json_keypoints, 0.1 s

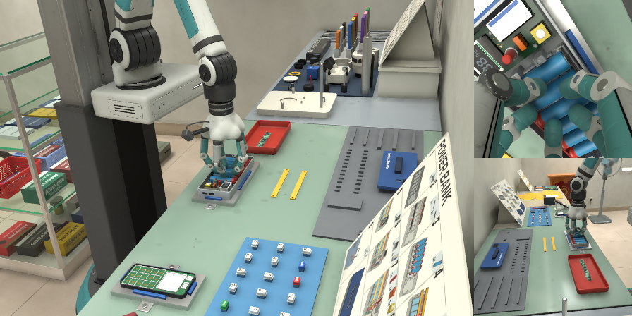R 406 -124 806, 0 0 -100, -18 98 0, 31, tips 0 -24 146, 22 -7 147, 13 19 147, -14 19 146, -22 -7 147. Base. Camera 972 -1015 1343, -46 77 -44, 87 48 -7
{"arm": {"points": [405.5, -124.1, 925.9, 410.1, -149.1, 805.9, 401.1, -99.0, 805.9], "thumb": [0.0, -23.5, 146.3], "index": [22.2, -7.0, 146.7], "middle": [13.5, 19.0, 146.6], "ring": [-13.5, 19.3, 146.4], "little": [-22.1, -7.2, 146.6]}, "base": [0.0, 0.0, 0.000]}

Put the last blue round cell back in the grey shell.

{"arm": {"points": [406.7, -124.9, 938.0, 412.0, -151.8, 818.0, 402.3, -97.8, 818.0], "thumb": [0.0, -26.5, 147.8], "index": [21.6, -8.6, 147.2], "middle": [13.1, 21.1, 147.1], "ring": [-13.7, 21.2, 148.0], "little": [-23.1, -9.4, 147.2]}}
